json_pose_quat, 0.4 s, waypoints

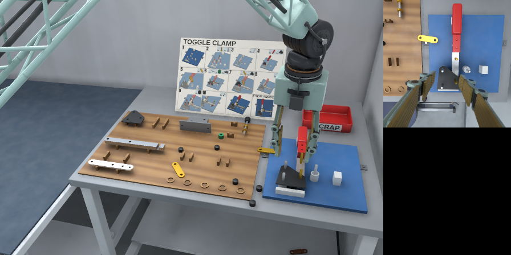R 224 -874 116, 1 0 -100, -64 -77 0, 68. Base. Camera -472 -406 744, 81 -20 -55, -28 -96 -6
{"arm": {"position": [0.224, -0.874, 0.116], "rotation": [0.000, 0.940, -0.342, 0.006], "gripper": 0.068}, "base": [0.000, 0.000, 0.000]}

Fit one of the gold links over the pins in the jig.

{"arm": {"position": [0.276, -0.876, 0.113], "rotation": [0.000, 0.827, -0.563, 0.001], "gripper": 0.029}}
